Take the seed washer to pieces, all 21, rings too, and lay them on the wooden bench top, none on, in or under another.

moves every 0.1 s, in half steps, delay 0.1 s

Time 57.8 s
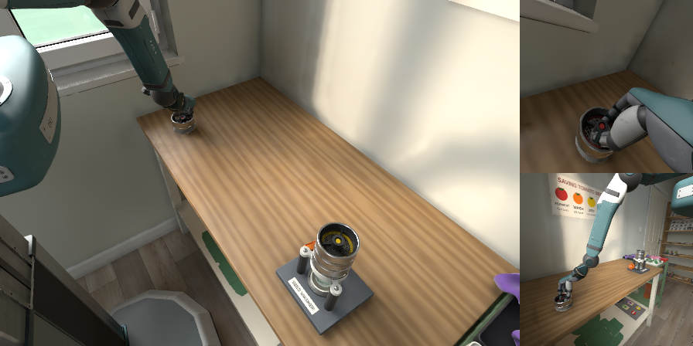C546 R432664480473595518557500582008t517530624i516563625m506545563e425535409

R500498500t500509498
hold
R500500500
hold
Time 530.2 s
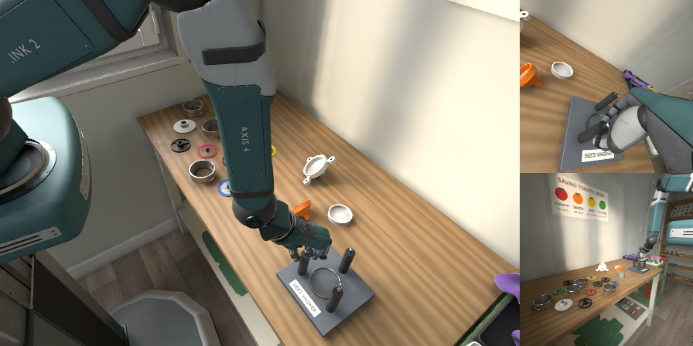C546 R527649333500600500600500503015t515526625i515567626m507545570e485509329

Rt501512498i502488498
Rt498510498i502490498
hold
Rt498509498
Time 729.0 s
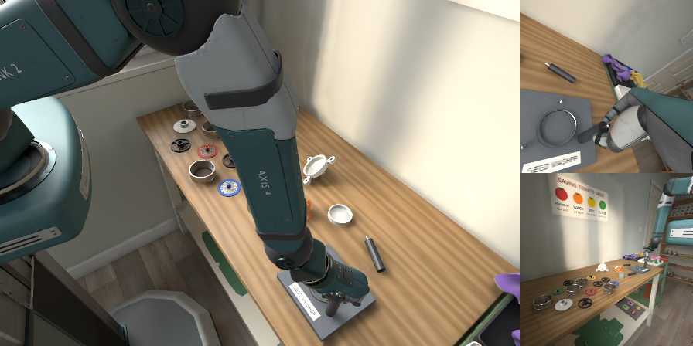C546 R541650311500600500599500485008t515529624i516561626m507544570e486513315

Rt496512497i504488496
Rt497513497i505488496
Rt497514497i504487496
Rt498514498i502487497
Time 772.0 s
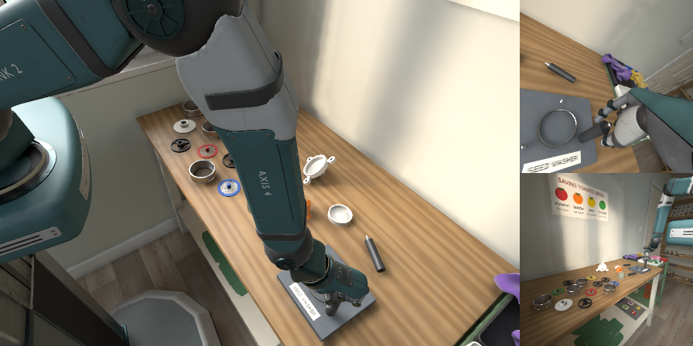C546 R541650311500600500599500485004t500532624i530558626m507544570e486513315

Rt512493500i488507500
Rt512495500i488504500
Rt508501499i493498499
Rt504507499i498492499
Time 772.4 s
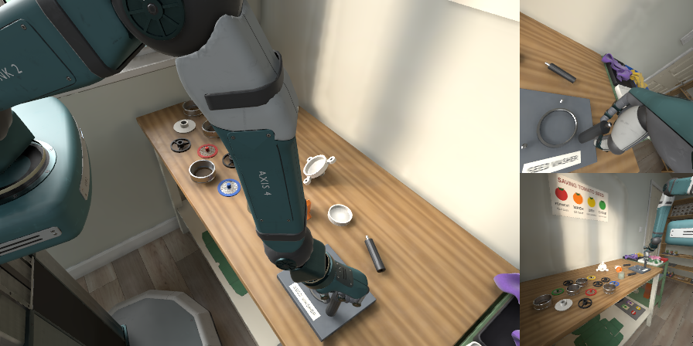C546 R541650311500600500599500485015t513525624i517565626m507544570e486513315

Rt502512498i501488498
Rt499510499i501489498
Ri502490497
Rt499509498i502490497
Rt499510498
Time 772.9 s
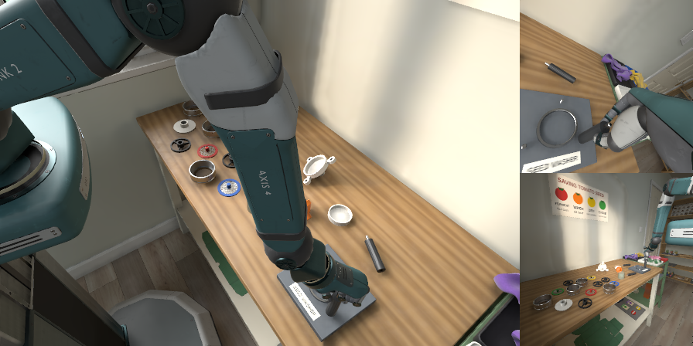C546 R541650311500600500599500485008t514529625i516561626m507544570e486513315

Rt498510498i502490497
Ri503490497
hold
Rt498510498i502489497
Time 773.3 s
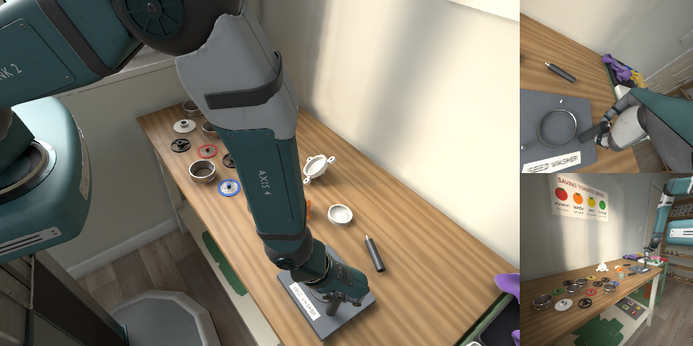C546 R541650311500600500599500485008t512530625i518561626m507544570e486513315

hold
Rt499500500i501499500
Rt499497500i502502500
Rt499495499i502504499
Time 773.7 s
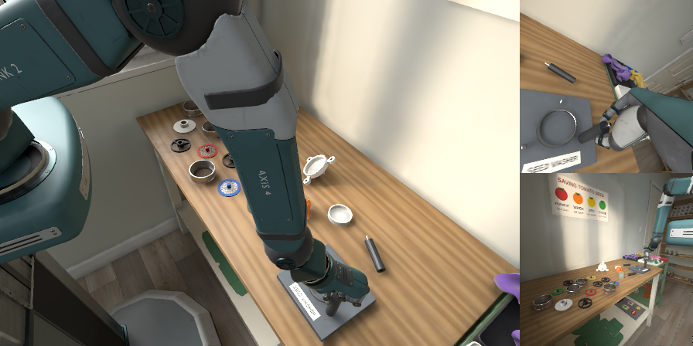C546 R541650311500600500599500485009t510529625i520562627m507544570e486513315

Ri501503499
Rt502497500i498503500
Rt505498500i496502500
Rt506499500i495501500
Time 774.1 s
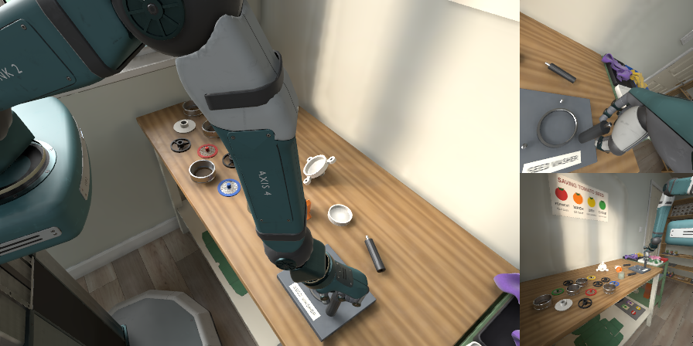C546 R541650311500600500599500485015t510525624i520565626m507544570e486513315

Rt504502500i496498500
Rt502506499i498494499
Rt501511499i500489498
Rt501512498i501488498
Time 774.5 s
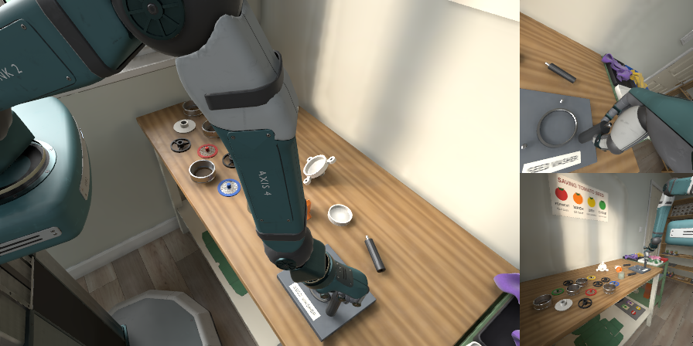C546 R541650311500600500599500485010t515528624i516562626m507544570e486513315

Rt499509498
hold
Rt499509498i502490497
Rt499509498
hold
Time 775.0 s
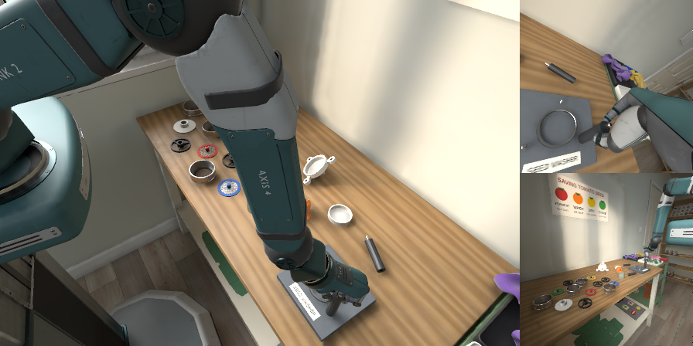C546 R541650311500600500599500485008t515529624i515561626m507544570e486513315

hold
Rt498509498i502491497
hold
hold
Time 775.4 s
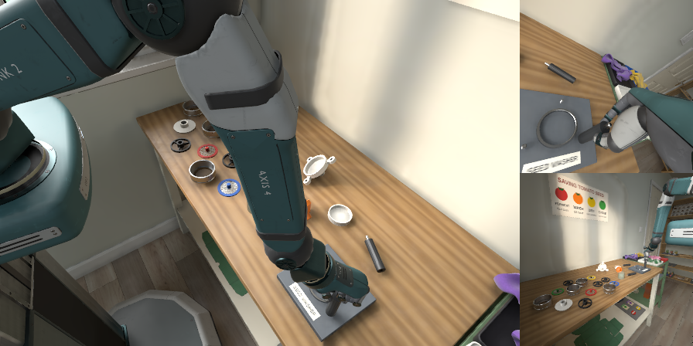C546 R541650311500600500599500485008t514529624i516561626m507544570e486513315

Rt501506498i501494498
Rt500499499i500500499
Rt500495500i501505500
Ri500504500
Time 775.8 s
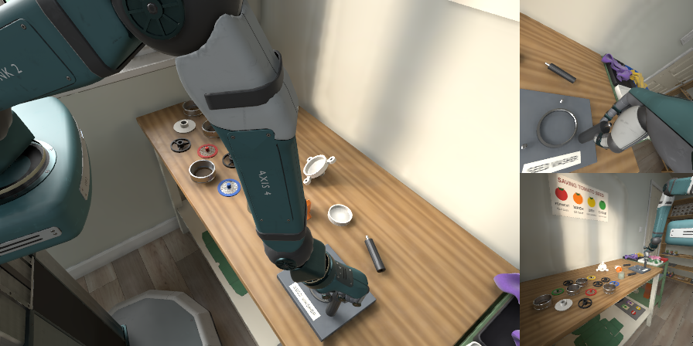C546 R541650311500600500599500485010t513528624i517562626m507544570e486513315

hold
Rt501498500i498501500
Rt502499500
Rt500501500i501500500
Rt500501500i500501500m500500502
Rt501501500i499502499m499499504
hold
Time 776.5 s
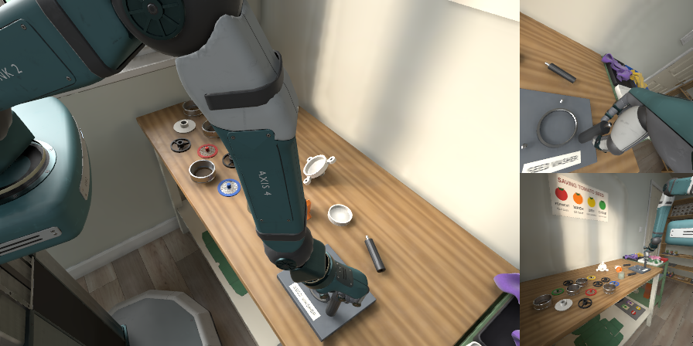C546 R541650311500600500599500485015t514525624i517566626m507544571e486513315

Rt501505500i499495500
Ri499497500
Ri500496500
Rt500499500i501495500
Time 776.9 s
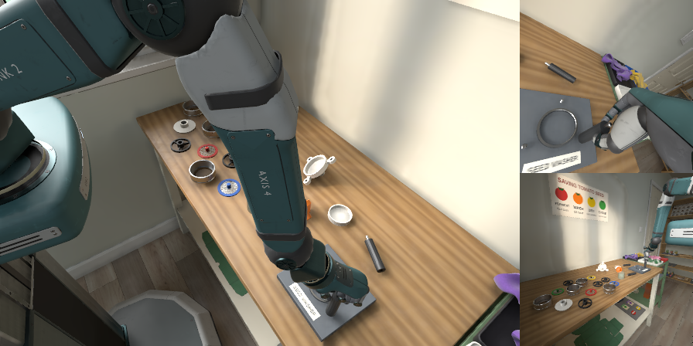C546 R541650311500600500599500485010t515528624i515564625m506543574e486513315

hold
Rt500502500i500499500
Rt500507499i500496498m500500499
Rt501509498i501494497m500500497
Ri501493498
Rt501508498i501492498m500500497
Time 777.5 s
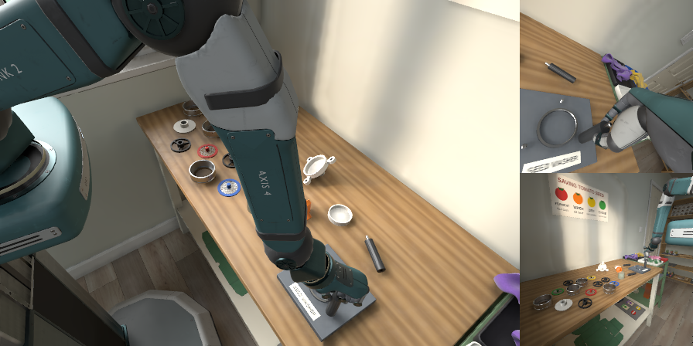C546 R541650311500600500599500485008t515530624i516562625m506544572e486513315

Rm500500497
Rm500500497
Rm500500497
hold
Rm500500497
hold
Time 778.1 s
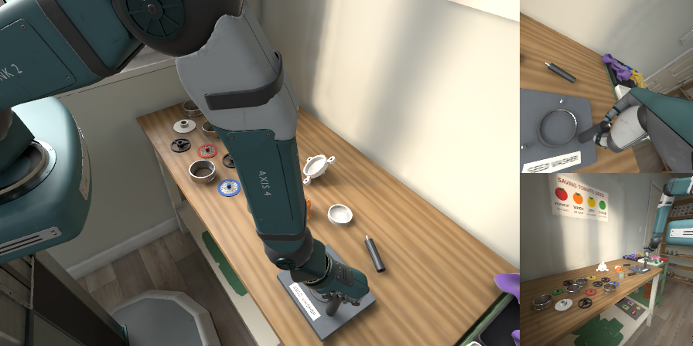C546 R541650311500600500599500485008t515530624i515561625m506544567e486513315

Rm500500497
hold
hold
Rm500501498
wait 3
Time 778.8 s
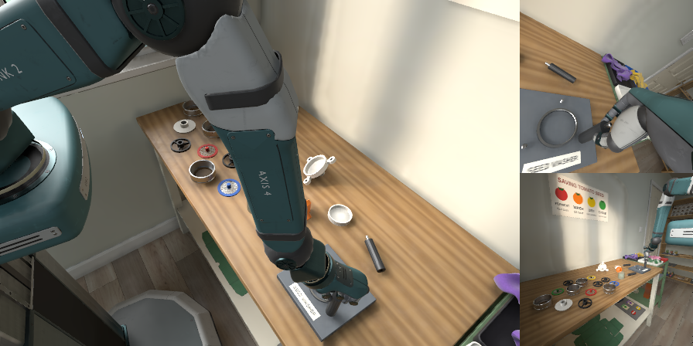C546 R541650311500600500599500485009t515530624i515561625m506545562e486513315

Rt501504499i501496499m500500501
Rt500496500i500504500m500500502
Rt500495500i500505500m500499503
Ri499504500m500499503
Rt501498500
Rm500500502
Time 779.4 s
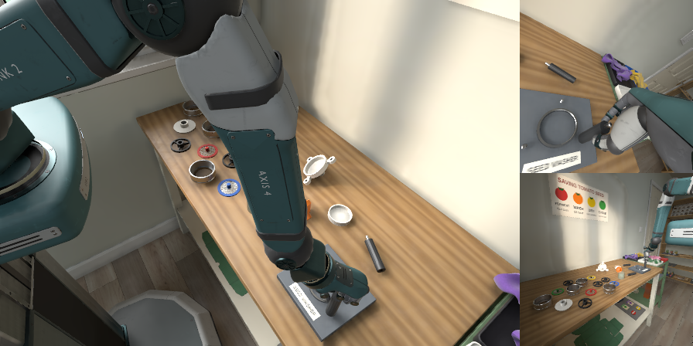C546 R541650311500600500599500485015t515525624i515566625m506544566e486513315

Rt502501500i500499500
Rt501504500i501495500m500500502
Rt500509499i501490499
Rt500512498i501488498
Rt498510498i502490497
Rt498510498i502490497
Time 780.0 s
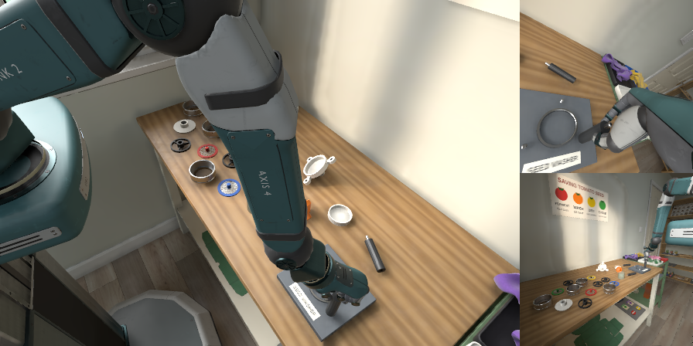C546 R541650311500600500599500485008t516529624i515562625m507544568e486513315

Rt497510498i503490497m500501501
Rt496511498i503490497
Rt495511498i504489497
Rt495512498i504489497
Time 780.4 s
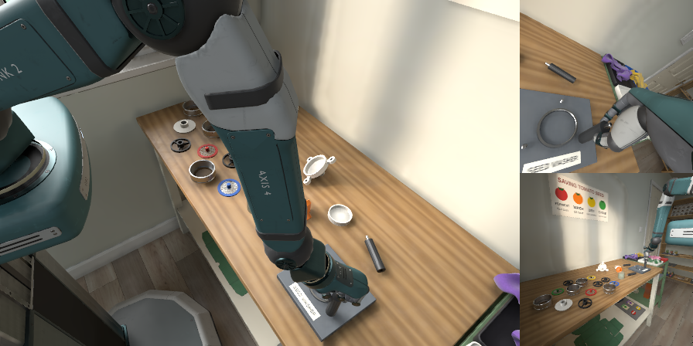C546 R541650311500600500599500485008t514530625i518561625m507544569e486513315

Rt497513498i504488497
Rt498513498i502488497
Rt500513498i500488497
Rt496503499i502497499
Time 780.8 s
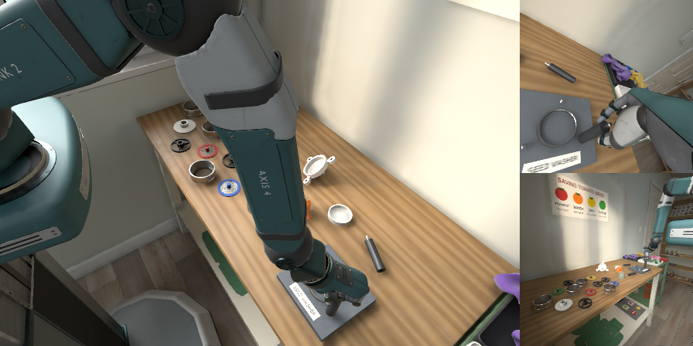C546 R541650311500600500599500485004t506533625i525558626m507545569e486513315

Rt494498500i504501500
Rt495497500i504502500
Rt499495500i500504500
Rt507493500i494507500
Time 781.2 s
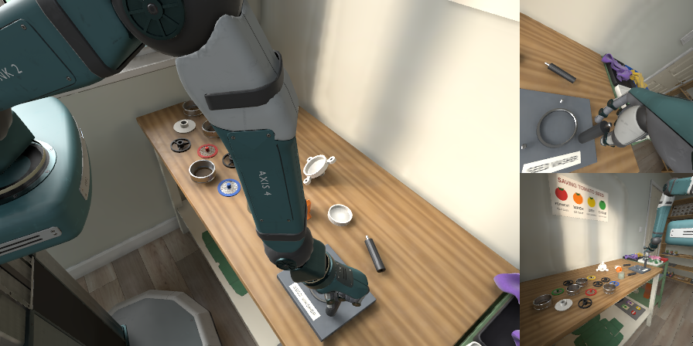C546 R541650311500600500599500485003t500534624i529558626m507545569e486513315

Rt513492500i487507500
Rt514494500i487505500
Rt509500499i492499499
Rt505506499i498493499
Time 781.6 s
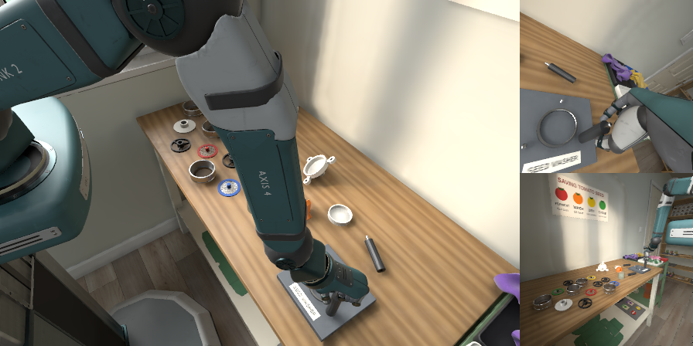C546 R541650311500600500599500485014t512526625i518566626m507545569e486513315

Rt502511498i501489498
Rt499511498i502489498
Rt498509498
Rt497509498
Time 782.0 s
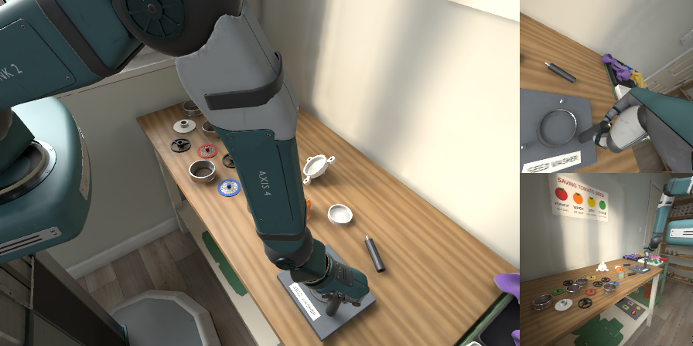C546 R541650311500600500599500485008t515530624i516561625m507545569e486513315

Rt497510498i503490497
Rt496511498i504490497
Rt496512498i504489497
Rt497513498i504489497
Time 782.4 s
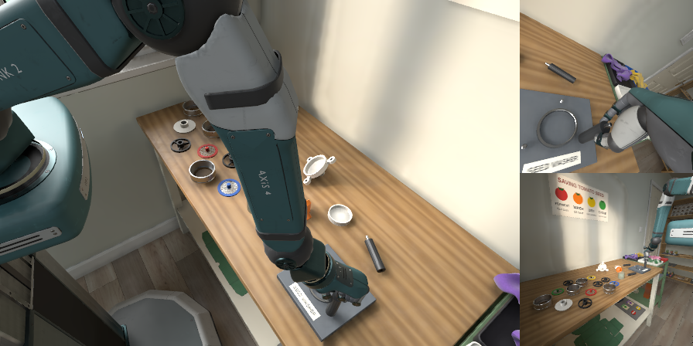C546 R541650311500600500599500485008t512530624i519561626m507545569e486513315

Rt498513498i503488497
Rt499513498i501488497
Rt496503500i503497500
Rt495501500i503500500
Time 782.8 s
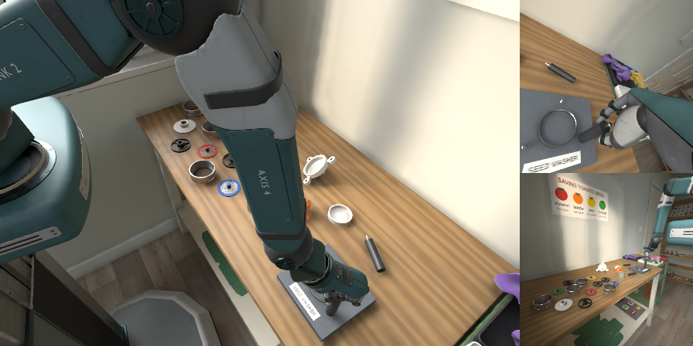C546 R541650311500600500599500485002t505534624i526558626m507545569e485513315

Rt495499499i504502499
Rt498497499i502503499
Rt504493500i496506500
Rt511492500i490507500
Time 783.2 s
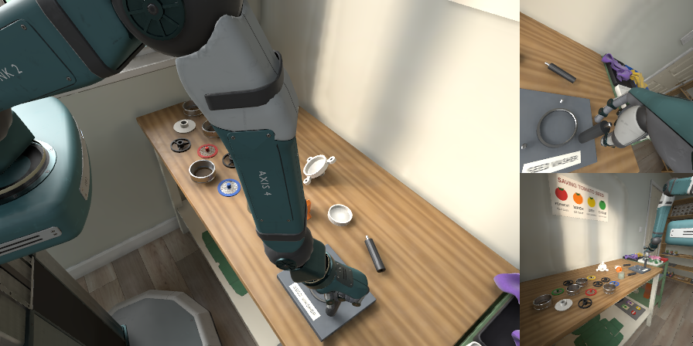C546 R541650311500600500599500485003t500533624i530559625m507545569e486513315

Rt515493500i486506500
Rt511498500i490502500
Rt506504499i495496499
Rt502510499i500490499
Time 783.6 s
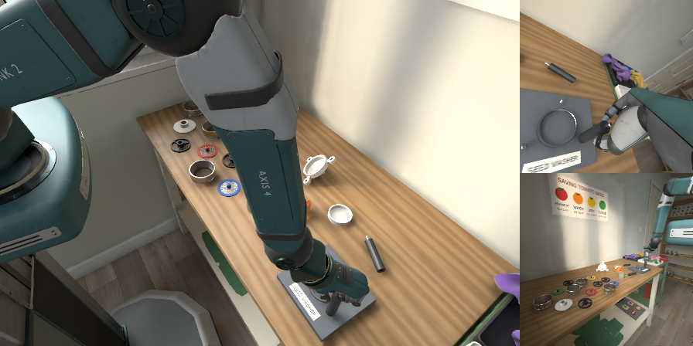C546 R541650311500600500599500485015t514526624i516566625m507545569e486513315

Rt501512498i502488498
Rt499510498i502490498
Rt498509498
Rt497510498i503490497
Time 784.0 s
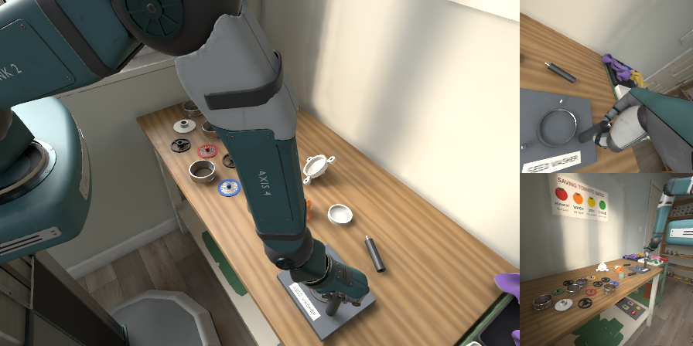C546 R541650311500600500599500485009t516529624i516562626m507545569e486513315

Rt496511498
Rt496512498i504489497
Rt497512498i504489497
Rt497513498i503488497
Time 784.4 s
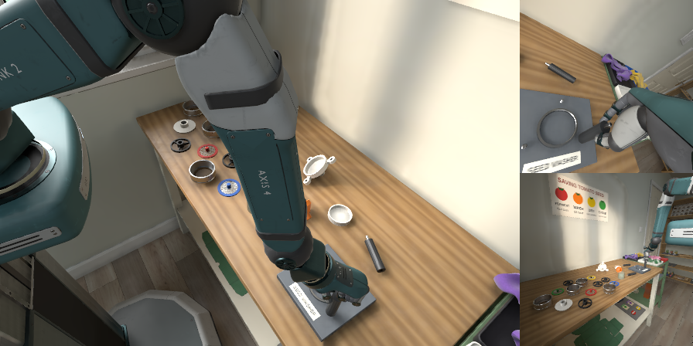C546 R541650311500600500599500485007t511530625i519561626m507545569e486513315

Rt499513498i502488497
Rt500513498i500488497
Rt496502500i503498500
Rt495499500i504501500
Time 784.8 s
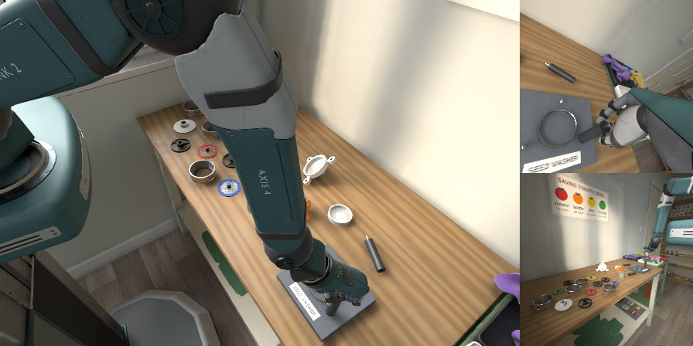C546 R541649311500600500599500485001t504535625i527557626m507545569e485513315

Rt496498499i503503499
Rt501495499i499505499
Rt508492500i492508500
Rt514492500i487507500
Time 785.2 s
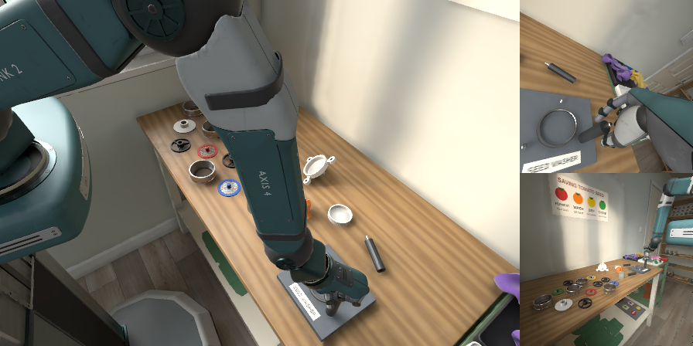C546 R541650311500600500599500485004t500533624i529559625m507545569e486513315

Rt513495500i488504500
Rt508501500i493498500
Rt504508499i499492499
Rt501512498i501488498
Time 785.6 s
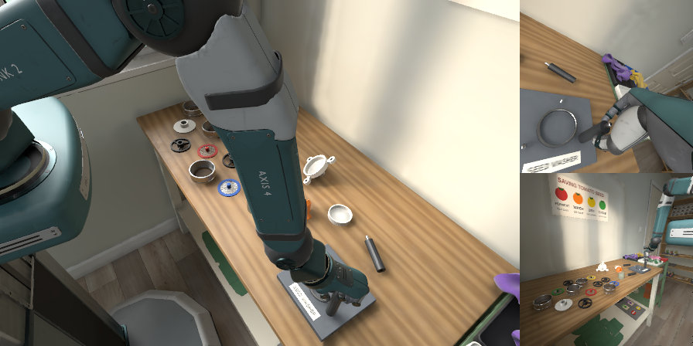C546 R541650311500600500599500485014t515526624i515566625m507545569e486513315

Rt499510498i502489498
Rt498510498
Rt497510498i502490497
Rt497511498i503490497
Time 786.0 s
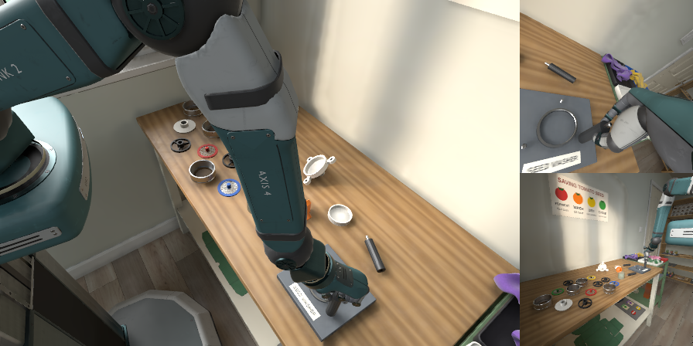C546 R541650311500600500599500485009t515529624i516561626m507545569e486513315

Rt496511498i504490497
Rt496512498i505489497
Rt497513498i504488497
Rt498513498
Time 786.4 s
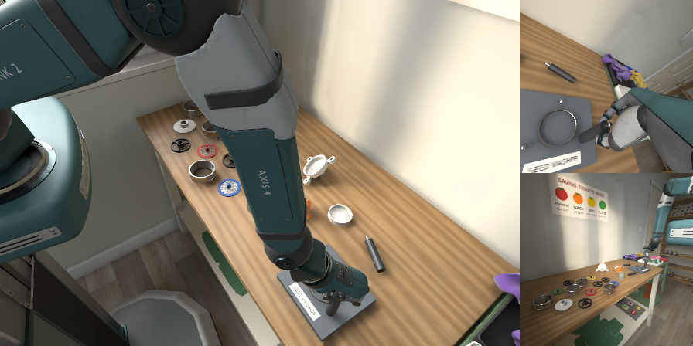C546 R541650311500600500599500485007t510531625i521560626m507545569e486513315

Rt500513498i500488497
Rt497502500i502498500
Rt496499500i504500499
Rt496498500i504502499
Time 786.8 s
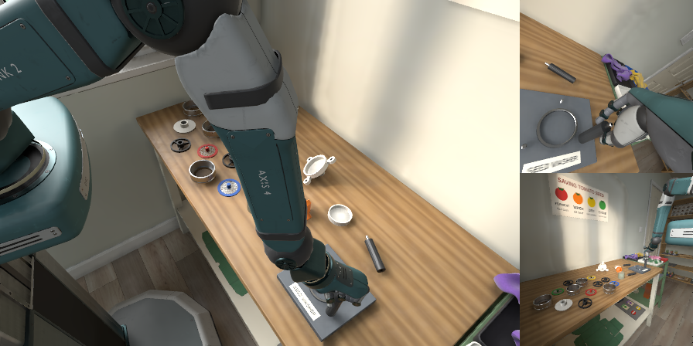C546 R541650311500600500599500485001t502535624i526557626m507545569e485513315

Rt500496500i502504500
Rt506493500i495507500
Rt512492500i488507500
Rt515494500i487506500
